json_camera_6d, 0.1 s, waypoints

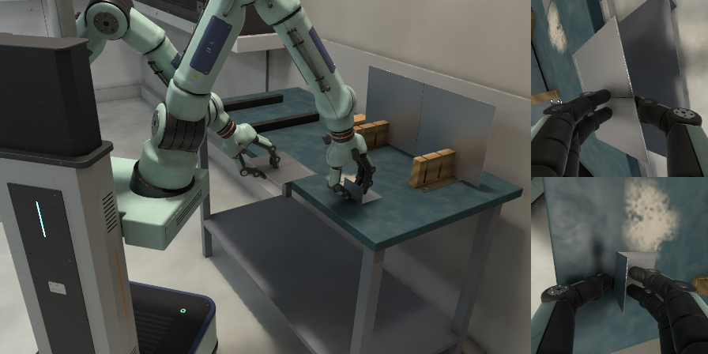R 244 34 1307, 25 78 57, 83 -48 29, 23, tips 0 -23 177, 15 23 178, -15 22 178. L 4 -32 1485, 63 58 52, -72 69 11, 27, tips 0 27 177, 15 -22 179, -15 -22 179. Camera 1451, 1 -89 -45
{"right": {"position": [0.244, 0.034, 1.307], "rotation": [-0.502, -0.398, 0.768, 0.827, -0.482, 0.290], "gripper": 0.023, "thumb": [0.000, -0.023, 0.177], "index": [0.015, 0.023, 0.178], "middle": [-0.015, 0.022, 0.178]}, "left": {"position": [0.004, -0.032, 1.485], "rotation": [0.291, 0.442, -0.848, -0.719, 0.686, 0.111], "gripper": 0.027, "thumb": [0.000, 0.027, 0.177], "index": [0.015, -0.022, 0.179], "middle": [-0.015, -0.022, 0.179]}}

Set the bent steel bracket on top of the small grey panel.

{"right": {"position": [0.244, 0.032, 1.308], "rotation": [-0.502, -0.398, 0.768, 0.826, -0.483, 0.290], "gripper": 0.013, "thumb": [0.000, -0.017, 0.177], "index": [0.015, 0.017, 0.178], "middle": [-0.015, 0.016, 0.178]}, "left": {"position": [0.001, -0.032, 1.484], "rotation": [0.285, 0.437, -0.853, -0.723, 0.683, 0.108], "gripper": 0.021, "thumb": [0.000, 0.026, 0.176], "index": [0.015, -0.016, 0.178], "middle": [-0.015, -0.016, 0.178]}}
